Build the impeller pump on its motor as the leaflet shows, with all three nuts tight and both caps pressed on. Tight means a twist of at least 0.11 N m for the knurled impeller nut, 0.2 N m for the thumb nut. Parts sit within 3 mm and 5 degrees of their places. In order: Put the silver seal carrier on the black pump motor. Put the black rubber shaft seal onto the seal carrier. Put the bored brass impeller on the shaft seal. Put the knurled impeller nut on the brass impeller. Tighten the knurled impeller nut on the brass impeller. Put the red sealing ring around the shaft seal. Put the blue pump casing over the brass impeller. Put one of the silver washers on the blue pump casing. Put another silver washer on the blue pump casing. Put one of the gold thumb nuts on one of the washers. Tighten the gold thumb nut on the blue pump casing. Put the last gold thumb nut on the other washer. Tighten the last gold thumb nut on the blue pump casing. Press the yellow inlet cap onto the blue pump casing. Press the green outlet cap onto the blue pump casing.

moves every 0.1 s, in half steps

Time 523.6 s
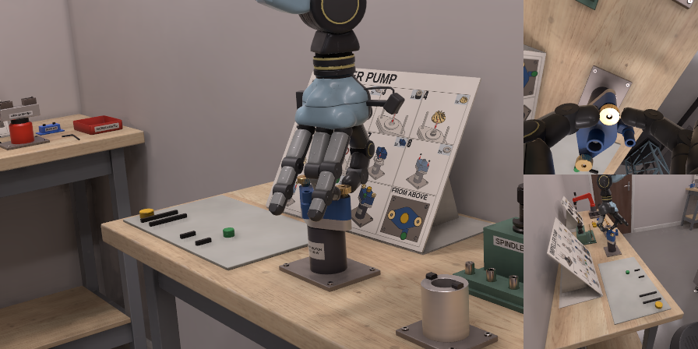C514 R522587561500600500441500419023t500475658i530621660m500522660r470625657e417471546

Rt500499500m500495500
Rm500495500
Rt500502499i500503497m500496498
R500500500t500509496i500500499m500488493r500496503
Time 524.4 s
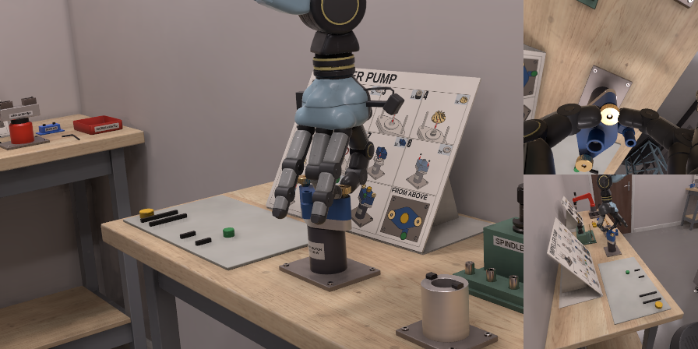C514 R522587561500600500441500419017t500477657i530612667m500518659r470615665e417471546

Ri500492505r500492506
Ri500492505r500492505
Ri500493504r500492505
Ri500494504r500493504
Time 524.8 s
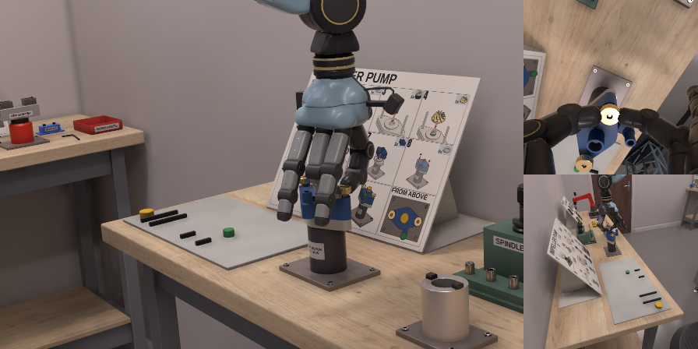C514 R522587561500600500441500419017t500477657i530604672m500518659r470605671e417471546

R500498500500504500500i500495503r500493504
R500498500500512500500
R500500500500518500500i500499500r500496502
R500500500500524500500
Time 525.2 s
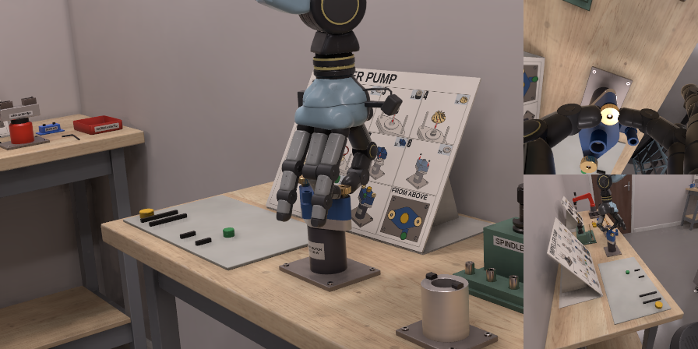C514 R522587561500600500434500425017t500477657i530599675m500518659r470599675e418471547

R502498500500530500500i500499500r500498501
R502498500500532500500i500497501r500498501
R500498500500528500500
R500498500500520500500i500497501
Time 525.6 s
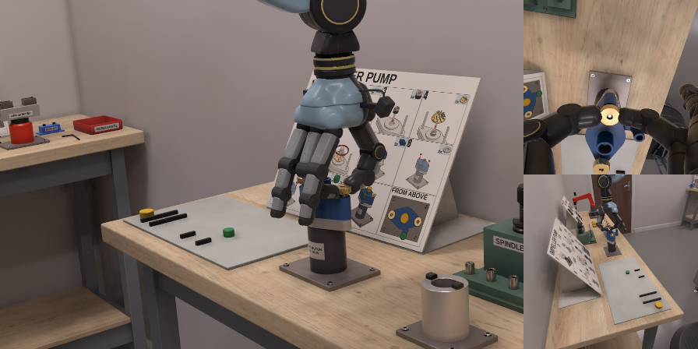C514 R522587561500600500420500440018t500477657i530597675m500518659r470597676e418469548

R500500500500512500500
hold
hold
hold
R500498498502508500500
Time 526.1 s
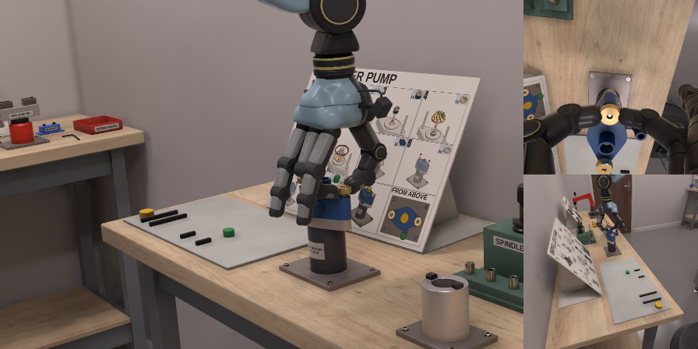C514 R522587561500600500418500442018t500477657i530595676m500518659r470597676e418469548

R500498498502514500500
R500500498500516500500
R502500496500514500500
hold
